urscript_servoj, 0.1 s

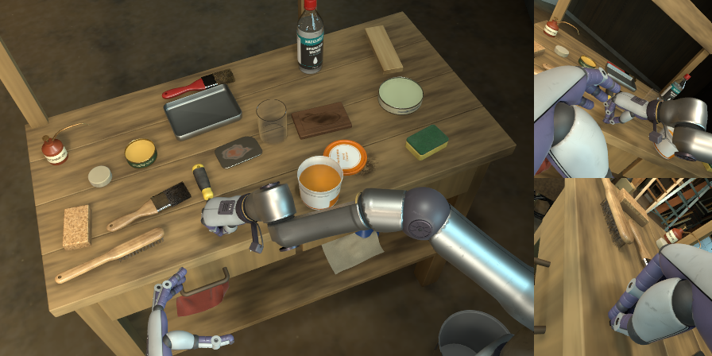R joints -21 59 72 -65 18 38, 740 5 18, 22 -9 -97, 86 48 15, 0, tips 15 47 136, 23 54 138, 5 59 138, -12 53 134. L joints 15 31 72 60 70 -25, 560 202 201, -19 -93 -31, -98 20 0, 106, tips 15 27 126, 30 -130 128, 6 -131 128, -19 -131 124. Camera 172 389 1143, 42 -41 -81, -76 -65 -7
servoj([-0.3707, 1.0213, 1.2580, -1.1266, 0.3183, 0.6663]) # right
rq_move(255) # right
set_thumb([0.015, 0.047, 0.136]) # right
set_index([0.023, 0.054, 0.138]) # right
set_middle([0.005, 0.059, 0.138]) # right
set_ring([-0.012, 0.053, 0.134]) # right
servoj([0.2615, 0.5411, 1.2581, 1.0552, 1.2186, -0.4300]) # left
rq_move(0) # left
set_thumb([0.015, 0.027, 0.126]) # left
set_index([0.030, -0.130, 0.128]) # left
set_middle([0.006, -0.131, 0.128]) # left
set_ring([-0.019, -0.131, 0.124]) # left

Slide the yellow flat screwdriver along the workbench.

servoj([-0.3956, 0.9949, 1.3749, -1.4248, 0.3963, 1.1168]) # right
set_thumb([0.017, 0.055, 0.133]) # right
set_index([0.023, 0.049, 0.136]) # right
set_middle([0.005, 0.055, 0.137]) # right
set_ring([-0.012, 0.052, 0.134]) # right
set_thumb([0.016, 0.028, 0.126]) # left
set_middle([0.005, -0.130, 0.128]) # left
set_ring([-0.019, -0.132, 0.124]) # left
